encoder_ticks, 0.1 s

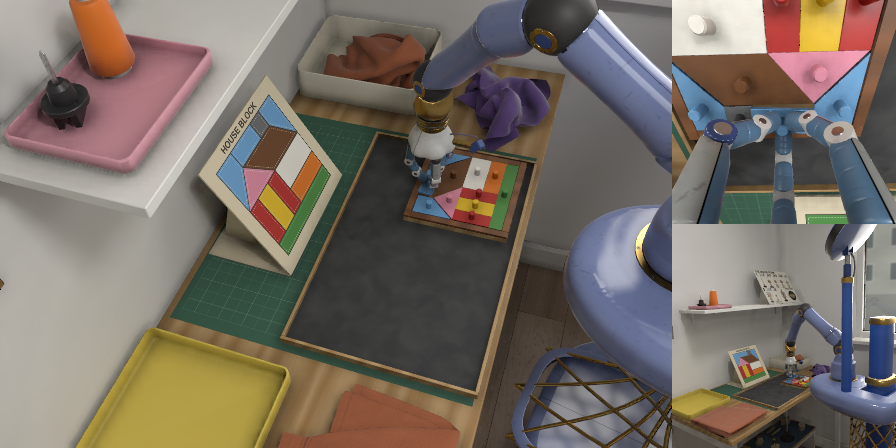R joints -4 47 -15 97 18 38 -91, 547 -64 47, 0 0 -100, 35 94 0, 7, tips 0 -12 146, 9 5 146, -11 6 146. Torso joints 528. Base. Camera 134 822 1092, 38 -51 -77, -85 -52 -8
2005,2585,1873,3153,2258,2482,1012,7,0,-12,146,9,5,146,-11,6,146,528,0,0,2048

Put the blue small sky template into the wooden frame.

2004,2586,1874,3155,2258,2478,1012,0,0,-1,140,-7,-4,136,4,-4,137,528,0,0,2048
